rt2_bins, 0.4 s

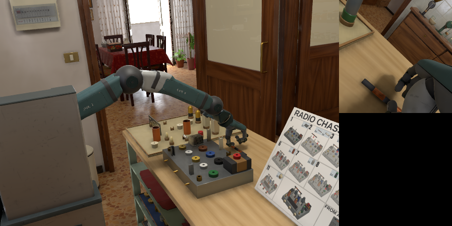R 57 -749 840, 0 0 -100, -2 -100 0, 11, tips 17 29 107, 18 65 108, 6 44 74. Base. Camera -977 -51 1422, 88 -34 -32, -39 -92 -8

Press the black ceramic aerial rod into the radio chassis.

0 126 128 117 128 129 127 227 128 128 128 128 128 128 128 128 128 128 128 128
